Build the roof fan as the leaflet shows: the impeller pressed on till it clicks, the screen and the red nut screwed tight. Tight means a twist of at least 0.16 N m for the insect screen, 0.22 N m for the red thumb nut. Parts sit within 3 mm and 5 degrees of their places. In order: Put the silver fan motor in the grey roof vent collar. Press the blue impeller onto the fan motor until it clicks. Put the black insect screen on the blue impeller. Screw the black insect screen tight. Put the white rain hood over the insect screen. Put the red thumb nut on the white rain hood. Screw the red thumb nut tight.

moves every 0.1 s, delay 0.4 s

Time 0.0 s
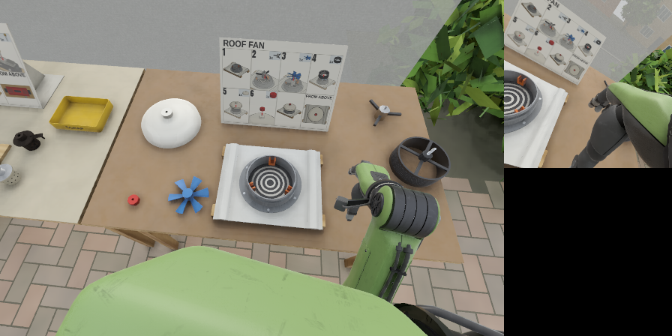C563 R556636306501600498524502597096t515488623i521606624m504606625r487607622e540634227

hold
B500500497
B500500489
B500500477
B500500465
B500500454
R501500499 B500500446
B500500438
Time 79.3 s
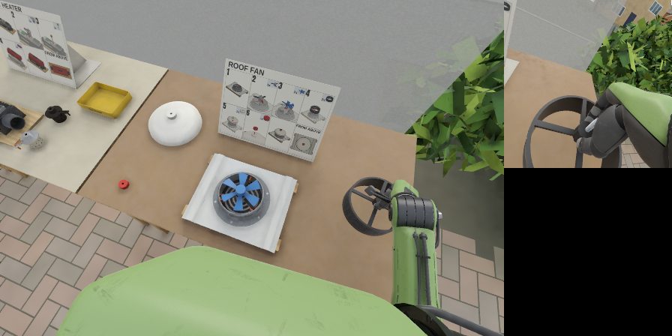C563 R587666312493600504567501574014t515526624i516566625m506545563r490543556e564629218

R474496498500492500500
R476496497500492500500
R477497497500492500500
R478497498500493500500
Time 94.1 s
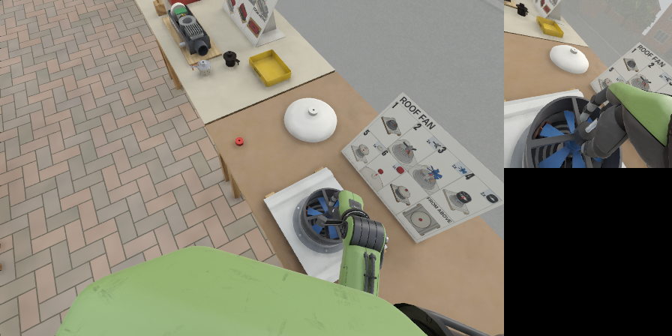C563 R558677308492600502538501593015t502526624i529566625m506545570r490542562e538632211

Rt512514498i491486495
Rt513509500i493490497
hold
Rt513509499
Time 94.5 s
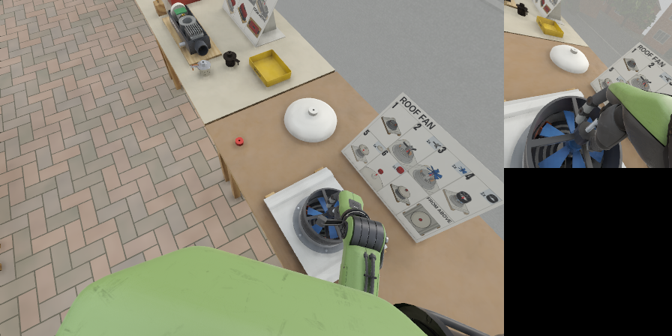C563 R558677308492600502538501593004t499533624i531558625m506545570r490542562e538632211

hold
hold
Rt512511499i494489496
hold
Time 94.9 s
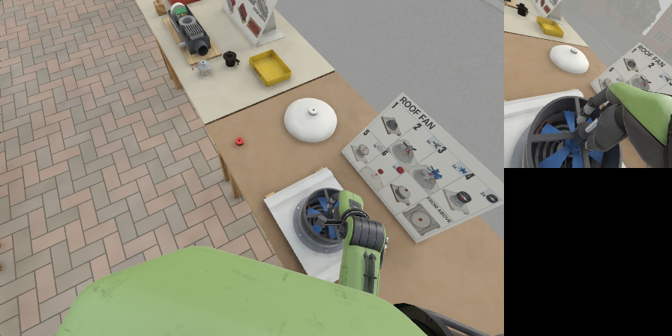C563 R558677308492600502538501593006t502531625i529560626m506545570r490542562e537632211

Rt512511498
hold
Rt505511498i497491496
Rt499504499i501499498
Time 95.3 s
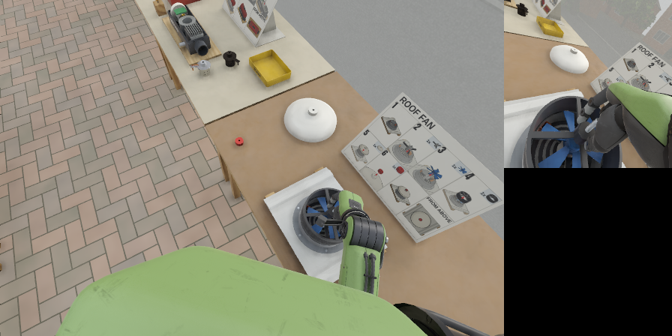C563 R558677308492600502538501593007t502530625i528560626m506545570r490542562e537632211

Rt496499500i504504500
Rt499497500i502505500
Rt504495500i496506501
Rt511494500i490506500
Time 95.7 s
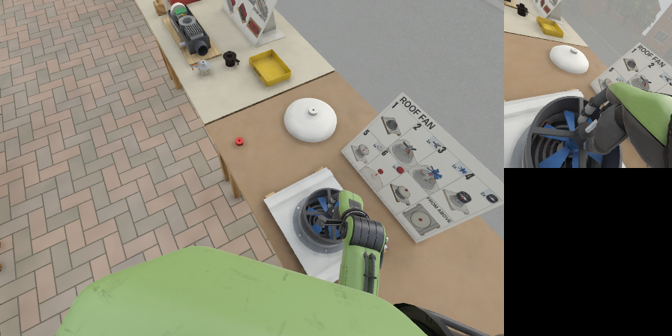C563 R558677308492600502538501593008t502529624i528561625m506545570r490542562e537632211

Rt514495500i487505500
Rt499501500i501500500
Rt501500500i497501500m500499503r500499502
Rt503499500i496501500m500499505r500498504
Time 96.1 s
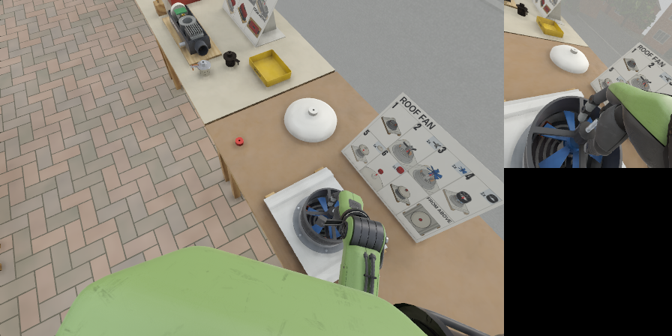C563 R558677308492600502538501593016t505525624i526568626m506545570r490542562e538632211

Rt507498500i493502500
R500501500t505500500i497500500
R500502500i498499500
R500502500
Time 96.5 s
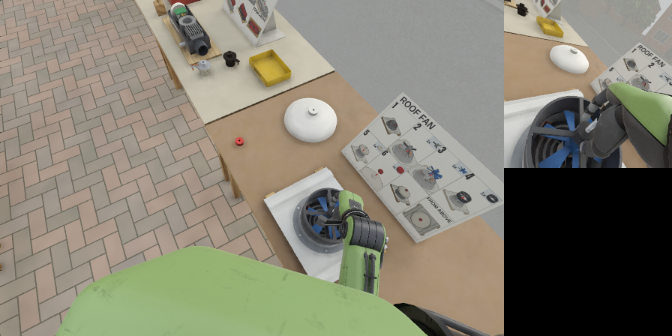C563 R558677308492600502538501593018t510524625i520570626m506544572r490541564e538632211

Rt500501500
hold
hold
Rt500506500i500494500
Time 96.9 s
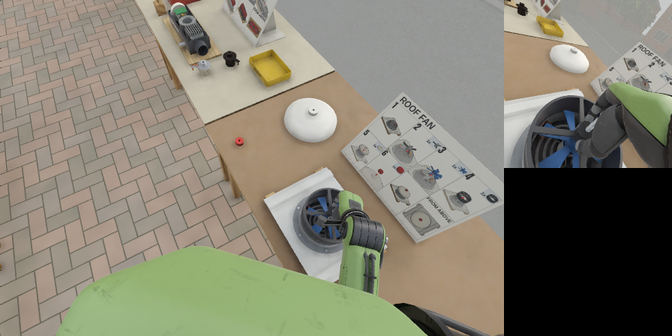C563 R558677308492600502538501593018t515523625i515570626m506543574r490540566e538632211

hold
Rt500501500i500494500
Rt500505499i500495499
Rt501511497i502489497m500500497r500501498
Rt501518495i502484495r501500497
Rm500500497
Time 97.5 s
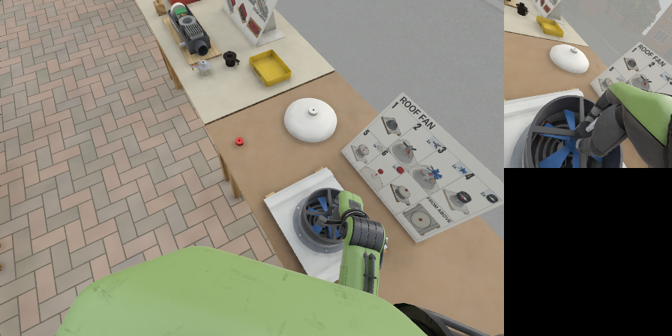C563 R558677308492600502538501593015t515525625i515567626m506543574r490540566e538632211

Rt501519495i502483495m500500497r500500497
Rm500500497r500500497
Rt502518495m500500497
Rm500500497r500500497
hold
Rm500500497r500501497
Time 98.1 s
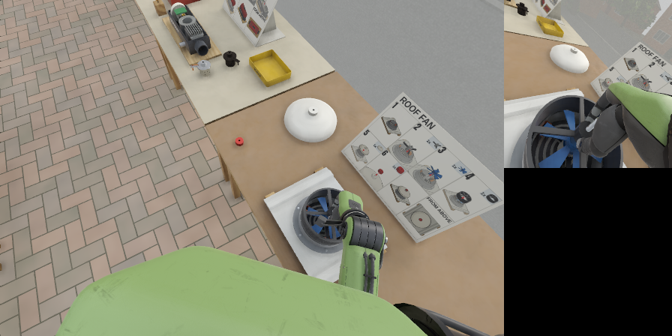C563 R558677308492600502538501593014t515526625i515566626m507544570r490540562e538632211

hold
Rm500500497r500501498
hold
hold
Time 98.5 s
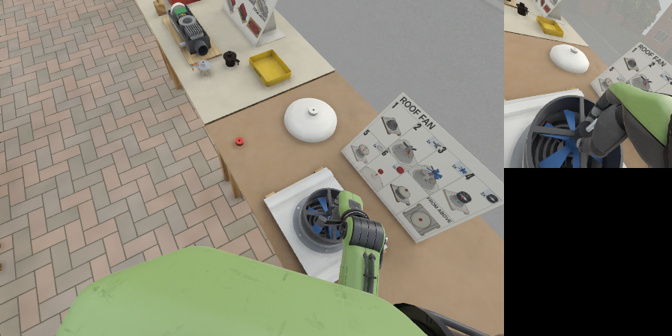C563 R558677308492600502538501593014t515526625i515566626m507544566r490541558e538632211

Rm500501499r500501499
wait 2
Rt501509498i502492498m500499502r500499501
Rt500496500i500504500m500499503r500499503
Rt498495500i502505500m500499503
Rt492497500i507503500m500500503r500499503
Rt486502500i513498500
Rt484507500i515493500m500500502r500500502
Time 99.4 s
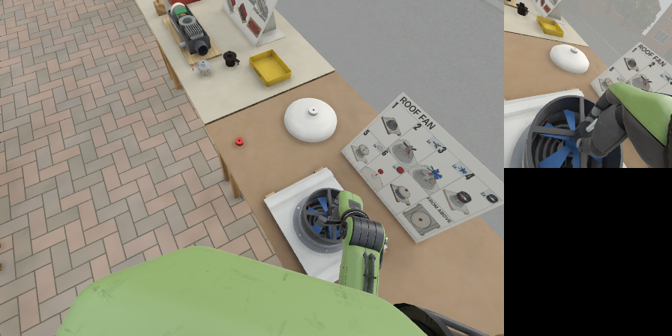C563 R558677308492600502538501593014t515526625i515567626m507544564r490542556e538632211

Rt489509500i510491500
Rt499511500i502489499m500500501
Rt509515499i494486497m500500501r500500501
Rt513517498i491484495
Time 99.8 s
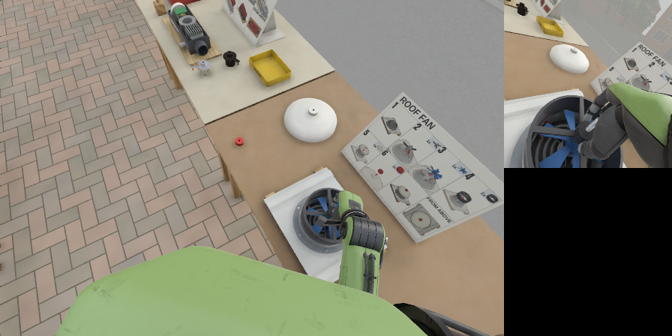C563 R558677308492600502538501593018t504523625i525569626m507544567r490541560e538632211

Rt515511500i493488496m500500501
Rt515510499i493488495r500500501
Ri493488495m500500501
Rt515512497i492488494
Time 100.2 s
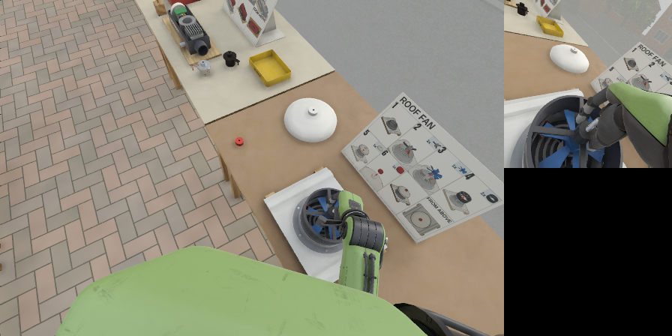C563 R558677308492600502538501593004t499533625i530559626m507544569r490541561e538632211

Rt515513496i492487494
Rt516515495i493486494
Ri494485495
Rt514518495i495484495
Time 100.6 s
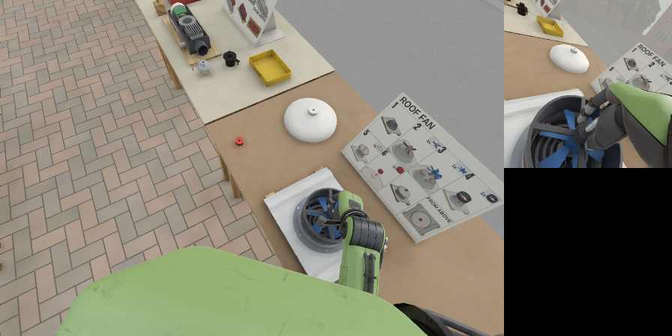C563 R558677308492600502538501593007t502530625i528561626m507544570r490541562e537632211

Ri497484495
Rt503500499i497502500
Rt501497499i500505500
Rt499496499
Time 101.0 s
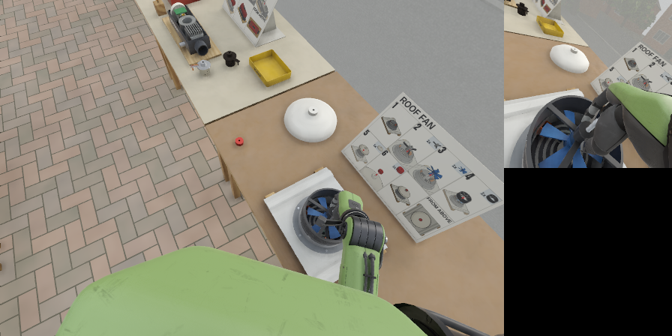C563 R558677308492600502538501593013t510526625i519565626m507544570r490541562e537632211

R500500500t495498500i505503500
Rt489501500i511499500
Rt484506500i515494500
Rt486509500i514492500
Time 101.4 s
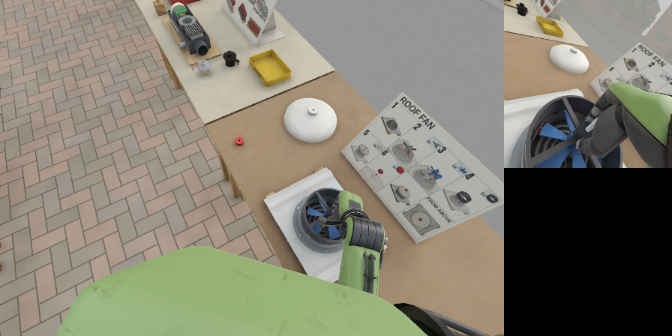C563 R558677308492600502538501593017t515524625i515568626m507544570r490541562e538631211

Rt494510500i505491499
Rt505513500i496487498
Rt512516499i491484496
Rt515511499
